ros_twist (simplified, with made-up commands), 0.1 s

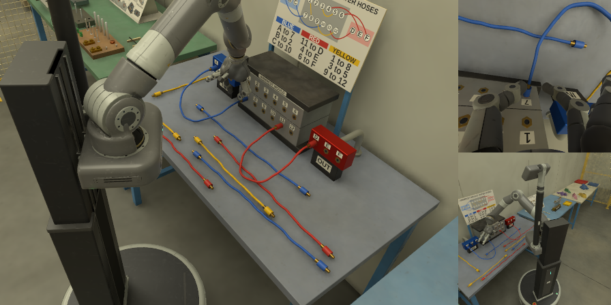R 441 517 124, 5 20 -98, -66 74 12, 29, tips 0 -27 176, 30 124 157, 0 25 178, -30 125 157. Base. Camera 228 -830 1026, 11 73 -67, 99 -11 5

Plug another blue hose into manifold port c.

twist: {linear: {x: -0.073, y: 0.020, z: 0.039}, angular: {x: -0.09, y: 0.04, z: 0.71}}
gripper: {position: 0.029}
thumb: {thumb_x: 0.000, thumb_y: 0.000, thumb_z: 0.000}
index: {index_x: 0.000, index_y: 0.000, index_z: 0.000}
middle: {middle_x: 0.000, middle_y: 0.000, middle_z: 0.000}
ring: {ring_x: 0.000, ring_y: 0.000, ring_z: 0.000}
cmd_vel: {linear: {x: 0.000, y: 0.000}, angular: {z: 0.00}}
